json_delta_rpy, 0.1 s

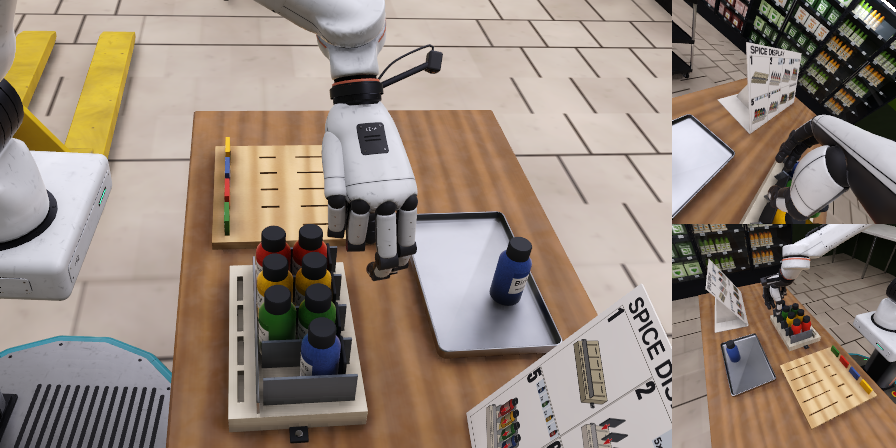R 633 -157 1022, 0 0 -100, 23 -97 0, 40, tips 21 36 177, 34 97 178, 9 97 178, -14 57 94, -30 55 84. Base. Camera 534 -839 1644, 5 76 -65, 100 -1 6

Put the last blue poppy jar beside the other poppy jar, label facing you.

{"arm": {"position": {"x": 12.0, "y": 4.5, "z": 0.0}, "rotation": {"roll": -0.1, "pitch": 0.0, "yaw": 4.2}}}
